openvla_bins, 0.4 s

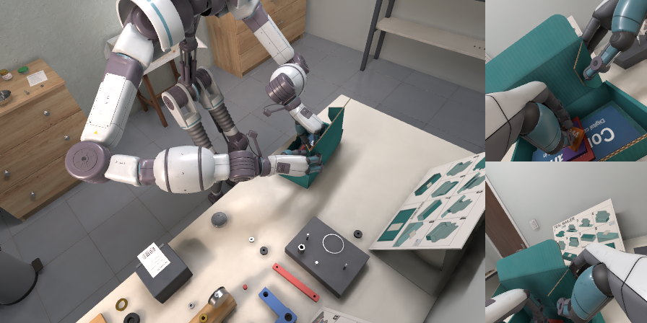R 225 -20 978, 62 -24 75, 78 32 -54, 28, tips 22 37 152, 30 84 154, 6 85 154. L 263 -60 1103, 24 70 68, -77 -29 57, 5, tips 22 -46 153, 30 -71 155, 6 -71 155. Base. Camera 907, -10 -63 -77

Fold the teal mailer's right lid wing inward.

137 125 130 128 128 128 33 128 130 127 128 125 128 128 125 128 128 128 128 128 128 128 39 128 128 128 128 128 128 128 128 128 128 128 128
